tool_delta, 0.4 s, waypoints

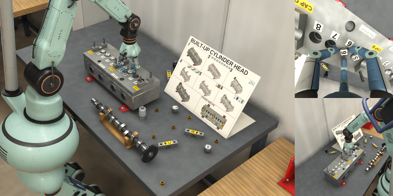R -69 1023 1497, 0 100 0, -62 0 79, 33, tips 0 -25 146, 21 12 146, -20 12 146. Base. Camera 1988, 1 62 78, 100 -1 0

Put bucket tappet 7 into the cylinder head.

R499490467501500500512t500494500i506503500m493503501
